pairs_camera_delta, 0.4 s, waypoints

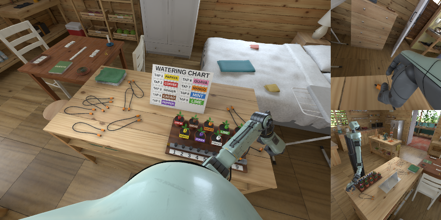R 591 215 777, 16 49 86, 70 56 -45, 14, tips 22 33 129, 23 80 131, 8 52 90, -13 49 80. Base. Camera 1628, 0 -61 -79

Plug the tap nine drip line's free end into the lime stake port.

position x=-1 y=+40 z=+51 rotation rx=+0.1 ry=+2.6 rz=+1.6 grip=+1 thumb thumb_x=+0 thumb_y=-1 thumb_z=+0 index index_x=-1 index_y=+0 index_z=+0 middle middle_x=+0 middle_y=+0 middle_z=-1 ring ring_x=+0 ring_y=+0 ring_z=+0 | base forward=+0 left=+0 turn_left=+0.0
